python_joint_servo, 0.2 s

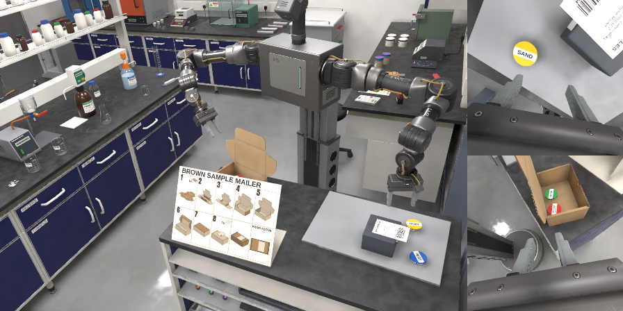R joints 79 63 -93 121 -44 14 58, 423 -209 1077, 0 70 -71, 100 0 0, 36. L joints 92 101 -110 103 -73 -4 -48, 246 652 998, -1 -1 -100, 66 -75 0, 76. Torso joints 881. Base. Camera 1415 1117 1995, -53 -65 -54, -73 68 -9
right.servo_j([1.372, 1.098, -1.619, 2.117, -0.767, 0.237, 1.016])
right.gripper.move(0.036)
left.servo_j([1.610, 1.767, -1.914, 1.791, -1.281, -0.064, -0.830])
left.gripper.move(0.076)
torso.move(0.881)
base.move(0.000, 0.000, 0.000)

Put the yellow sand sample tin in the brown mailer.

right.servo_j([1.372, 1.097, -1.619, 2.115, -0.768, 0.237, 1.016])
left.servo_j([1.561, 1.762, -1.954, 1.646, -1.186, -0.027, -0.923])
